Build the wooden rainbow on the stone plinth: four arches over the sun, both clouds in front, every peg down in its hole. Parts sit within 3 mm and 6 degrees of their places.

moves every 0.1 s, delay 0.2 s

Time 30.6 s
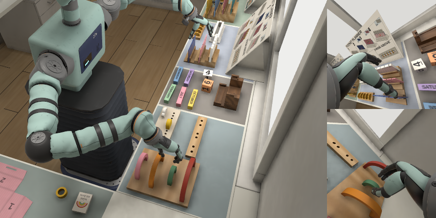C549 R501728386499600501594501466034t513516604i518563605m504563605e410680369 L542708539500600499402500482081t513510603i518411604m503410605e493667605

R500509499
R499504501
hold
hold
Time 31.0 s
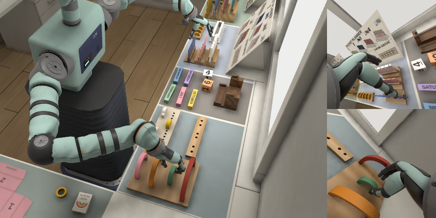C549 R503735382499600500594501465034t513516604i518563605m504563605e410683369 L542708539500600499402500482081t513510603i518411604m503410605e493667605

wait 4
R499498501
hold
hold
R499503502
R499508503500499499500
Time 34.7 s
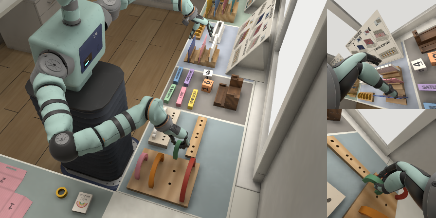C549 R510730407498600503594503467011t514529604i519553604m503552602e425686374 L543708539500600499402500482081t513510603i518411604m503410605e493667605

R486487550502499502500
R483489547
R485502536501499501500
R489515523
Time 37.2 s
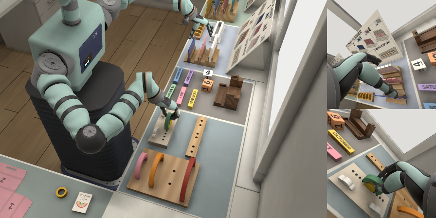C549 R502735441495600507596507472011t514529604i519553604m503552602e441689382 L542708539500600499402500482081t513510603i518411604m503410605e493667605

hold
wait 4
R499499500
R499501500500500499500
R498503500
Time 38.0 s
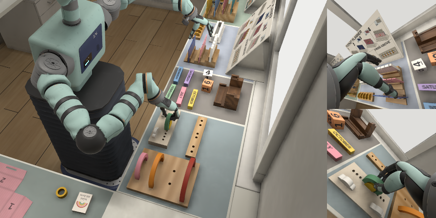C549 R502735441495600507596507472011t514529604i519553604m503552602e440690382 L543708539500600499402500482081t513510603i518411604m503410605e493667605

R498504500
R499504500
R499504500
R499503500
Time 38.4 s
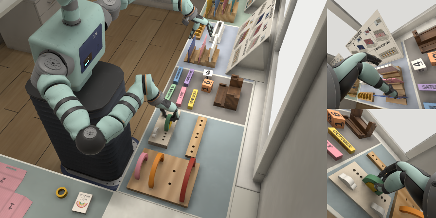C549 R502737442496600507596506472011t514529604i519553604m503552601e440691382 L542708539500600499402500482081t513510603i518411604m503410605e493667605

hold
hold
Rt500508498i500496499m500496499
Rt500502500i500499500m500499500
Rt500499500i500501500m500501500
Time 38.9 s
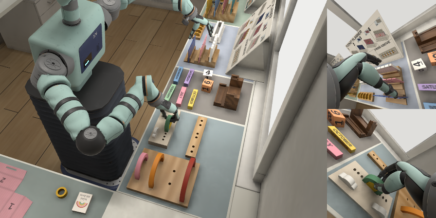C549 R502738442496600507596506472011t514529604i519553604m503552601e440692383 L542708539500600499402500482081t513510603i518411604m503410605e493667605

R499498499t500499500i500502500m500502500
R499493499t500498500i500502500m500502500
R498487498t500498500i500503500m500503500
R493482489t500491500i500507500m500507501
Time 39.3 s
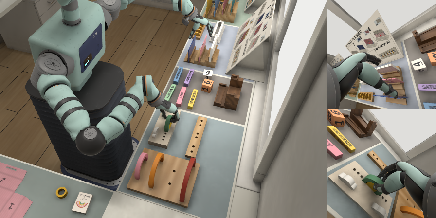C549 R502738441496600507596506472015t513527604i519555604m503554602e440692383 L543708539500600499402500482081t513510603i518411604m503410605e493667605

R486479479500501500500t500491500m500508502
R481485468499502499500i499504501m501506503
R478493460498502499500i499502501
R477496457498502499500t499498500
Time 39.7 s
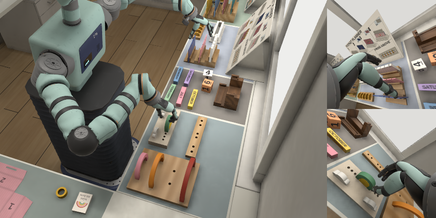C549 R498731435496600506595505471029t513519604i519561605m503561603e436687379 L543708539500600499402500482081t513510603i518411604m503410605e493667605

R477496457
R477497458498501500500
R477497459498502499500
R478497459498502499500
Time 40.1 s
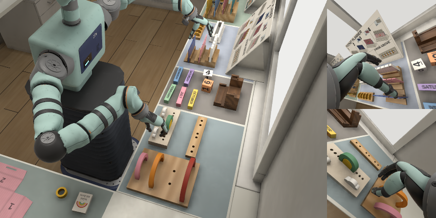C549 R488729416498600504595503468033t513517604i518562605m504562605e416681370 L542708539500600499402500482081t513510603i518411604m503410605e493667605

R478498462
R481499467499501500500
R485500474499502499500
R491503484
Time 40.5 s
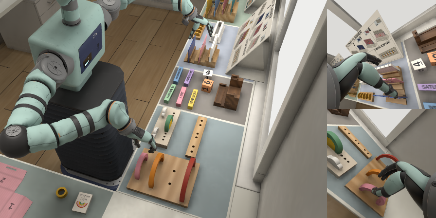C549 R478729398499600502594501466033t512516604i518562605m504562605e395671368 L542708539500600499402500482081t513510603i518411604m503410605e493667605

R496505492
R498503497
R499500500499500500500
R499498501
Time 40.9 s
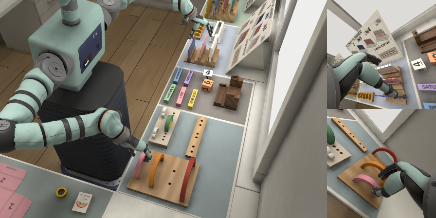C549 R475731392500600501594500465033t512516604i518562605m504562605e388667369 L542708539500600499402500482081t513510603i518411604m503410605e493667605

hold
hold
hold
hold
hold
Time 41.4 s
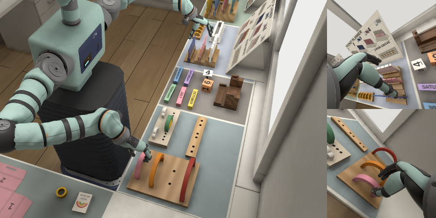C549 R475731392500600501594500465033t512516604i518562605m504562605e388667369 L542708539500600499402500482081t513510603i518411604m503410605e493667605

R499499501
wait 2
R499503502
R499508503
R499511502
R499512501
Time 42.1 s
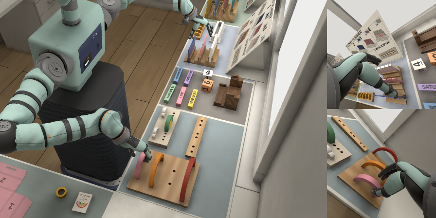C549 R475732393500600501594500465033t512516604i518562605m504562605e388668369 L542708539500600499402500482081t513510603i518411604m503410605e493667605

R499507500
R499502500
hold
hold
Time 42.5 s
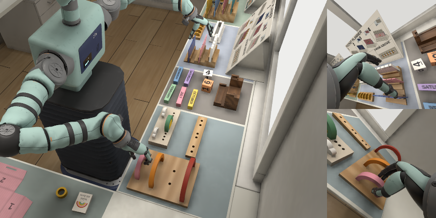C549 R475737393500600501594500465033t512516604i518562605m504562605e389671369 L542708538500600499402500482081t513510603i518411604m503410605e493667605

Rt501507500i500495500m500496501
Rt500507500i501497500m499496500
Rt501512499i501493499m500493498
Rt501512498i501493499m500493498
Rt502512497i500493498m500493497
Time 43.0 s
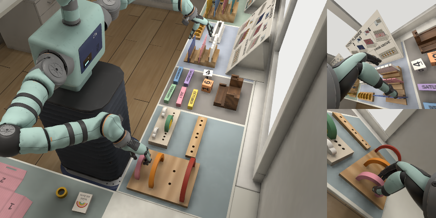C549 R475737393500600501594500465025t513522604i518559606m503559605e389671369 L542708539500600499402500482081t513510603i518411604m503410605e493667605

Rt502511497i500493498m500493497
Rt501511497i500493498m500493497
Rt500511497
Rt500512496i499493498m500493497
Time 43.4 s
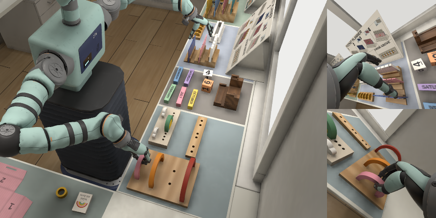C549 R475737393500600501594500465012t514529603i519554604m503554603e389671369 L542708539500600499402500482081t513510603i518411604m503410605e493667605

hold
hold
R499490500m501494497
R501482503
R509479517500499500500
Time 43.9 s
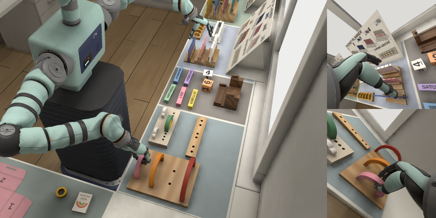C549 R475737393500600501594500465011t513529604i519553604m503553603e389670369 L542708539500600499402500482081t513510603i518411604m503410605e493667605

R517477532501499501500
R520475541
R520475544501499501500
R521476544
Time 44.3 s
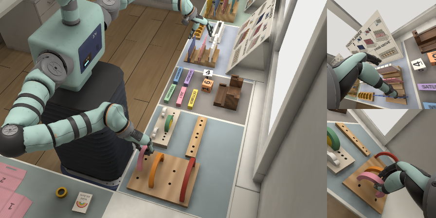C549 R480727402499600501594501466011t514529604i519553604m504553602e400673368 L542708539500600499402500482081t513510603i518411604m503410605e493667605

R522477544501499500500
R522478544502499500500e552497516
R521481544502499501500
R522491544501498501500
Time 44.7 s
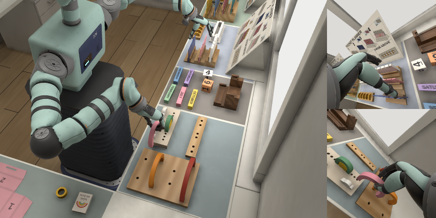C549 R489718419498600502594503467011t514529604i519553604m504553602e417676371 L543708539500600499402500482081t513510603i518411604m503410605e493667605

R521505541
R514519529501499500500
R506527515
R500523505501500499500
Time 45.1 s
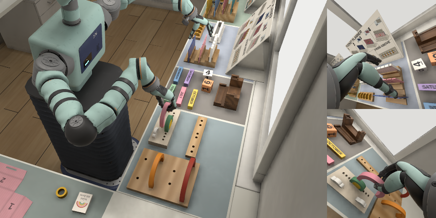C549 R500715438496600504595505469011t514529604i519553604m504553602e439675380 L543708539500600499402500482081t513510603i518411604m503410605e493667605

R498514500
R498506499
hold
hold
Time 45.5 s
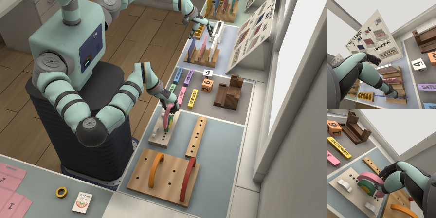C549 R502725442496600505595505469011t514529604i519553604m504553602e443682383 L542708539500600499402500482081t513510603i518411604m503410605e493667605

hold
hold
hold
hold
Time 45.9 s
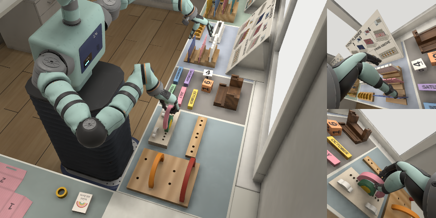C549 R502726442497600505595505469011t514529604i519553604m504553602e442682383 L543708539500600499402500482081t513510603i518411604m503410605e493667605

R498499499
hold
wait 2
R499503498
R499508497501500500500
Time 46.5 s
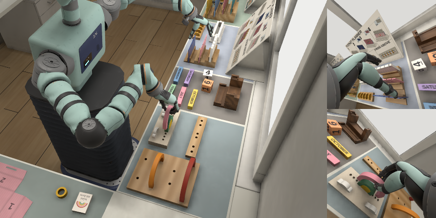C549 R501726442497600505595505469011t514529604i519553604m504553602e442682383 L543708539500600499402500482081t513510603i518411604m503410605e493667605

R499510498
R499510499
R498508500
R499504500
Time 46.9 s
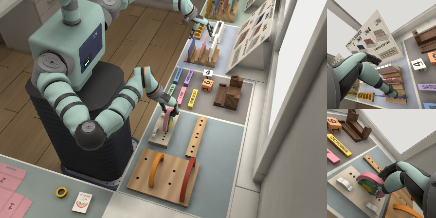C549 R502730441496600506595505469011t514529604i519553604m504553602e441686382 L543708539500600499402500482081t513510603i518411604m503410605e493667605

hold
hold
hold
hold
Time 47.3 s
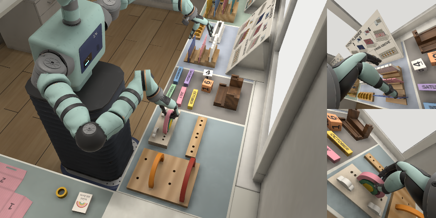C549 R502732441497600506595505469011t514529604i519553604m504553602e441687382 L543708539500600499402500482081t513510603i518411604m503410605e493667605

hold
R499498500500500499500
hold
R499500500500500499500
R499502500
R499504500
R499504500
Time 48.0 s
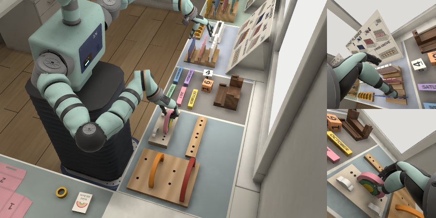C549 R502733441498600506595504469011t514529604i519553604m504553602e441688382 L543708539500600499402500482081t513510603i518411604m503410605e493667605

R499504500
hold
R498500500
hold
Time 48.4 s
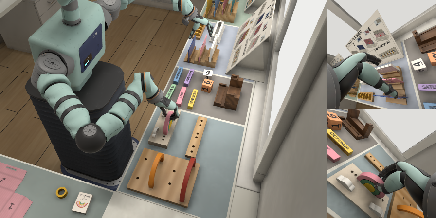C549 R502735441498600506595504469011t513529604i519553604m504553602e441689382 L543708539500600499402500482081t513510603i518411604m503410605e493667605

R499499500
Rt500511496i499494498m500495498
Rt500505498i500497499m500498499
Rt500499500i500501500m500501500
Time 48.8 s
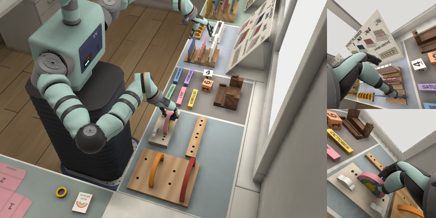C549 R502735441498600506595504469011t513529604i519553604m504552602e441689382 L542708539500600499402500482081t513510603i518411604m503410605e493667605

Rt500499500
R499498500t500499500i500502500m500502500
R499493499t500498500i500502500m500502500
R498486498t500496500i500504500m500504500
R495485486499500500500t500490501i500507501m500508502
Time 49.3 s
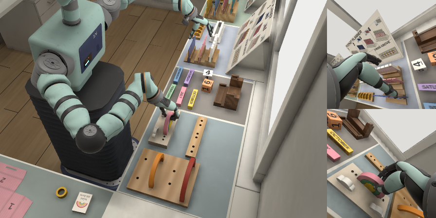C549 R502734441498600506595504469016t513527604i519555604m504555602e441688382 L543708539500600499402500482081t513510603i518411604m503410605e493667605

R492487468t500491500i499505500
R488490456499501499500i499504500m500504502
R486491450498501499500i499502500
R487492448498501499500m500500501
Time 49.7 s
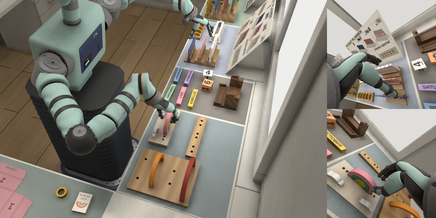C549 R499729429498600505595503468031t513518604i518561605m504562604e430684376 L543708539500600499402500482081t513510603i518411604m503410605e493667605

R488493447
R488493448498501500500
R488492449498502500500
R489494454498501499500
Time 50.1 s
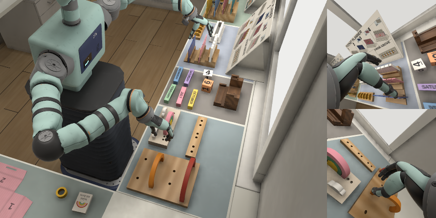C549 R493726406499600502594501467033t513517604i518563605m504562605e410677369 L542708539500600499402500482081t513510603i518411604m503410605e493667605

R491497462498501499500
R494501474m500501500
R496504487
R498503495
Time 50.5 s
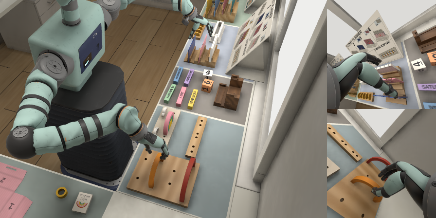C549 R489725389500600500594500466033t513517604i518563605m504562605e399672368 L542708539500600499402500482081t513510603i518411604m503410605e493667605

R499501499
hold
hold
hold
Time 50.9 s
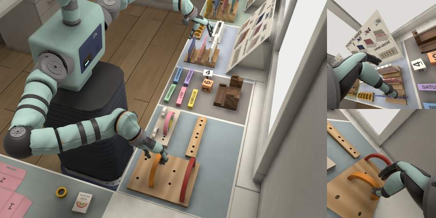C549 R489727387500600500594500466033t513517604i518563605m503563605e398672368 L542708539500600499402500482081t513510603i518411604m503410605e493667605

hold
hold
R500498501
R500498502
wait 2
R499503501
R500509501
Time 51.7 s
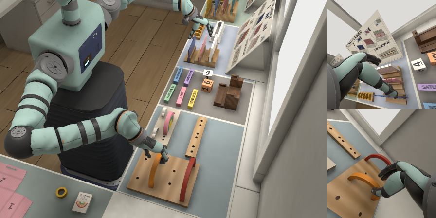C549 R489727387500600500594500466033t513517604i518563605m503563605e399673368 L542708539500600499402500482081t513510603i518411604m503410605e493667605

R500512500501500500500
R499513500
R499508500
R499501500
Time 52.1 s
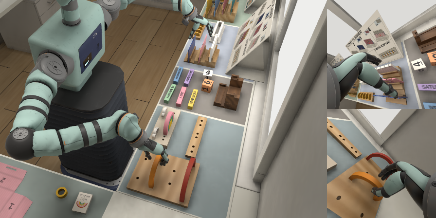C549 R489731388500600501594500466033t513517604i518563605m503563605e399675368 L542708539500600499402500482081t513510603i518411604m503410605e493667605

hold
hold
Rt500504500i500497500m500495500
Rt499504501i501497501m499497501
Rt500510499i501493499m500493498
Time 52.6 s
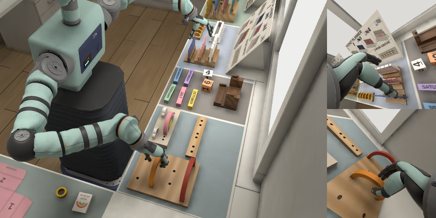C549 R489733388500600501594500466033t513517604i518563605m503563605e399676368 L542708539500600499402500482081t513510603i518411604m503410605e493667605

Rt501511499i501493499m500493498
Rt502512498i500493499m500493498
Rt502510498i500493498m500493497
Rt501511497i500493498m500493497
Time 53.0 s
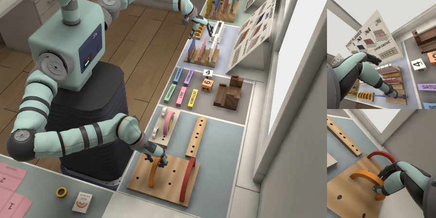C549 R489733388500600501594500466019t513525604i519556605m503556604e399676368 L542708539500600499402500482081t513510603i518411604m503410605e493667605

Rt501511497
Rt500512496
Rt499512496m501495498
hold
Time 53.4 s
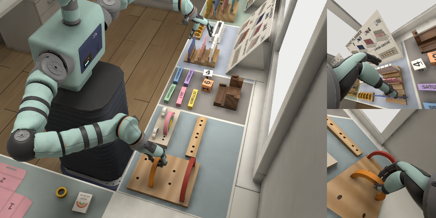C549 R489733388500600501594500466012t514529604i519553604m503553603e399676368 L542708539500600499402500482081t513510603i518411604m503410605e493667605

Ri499494498
R499497501
R499492501
R500484501
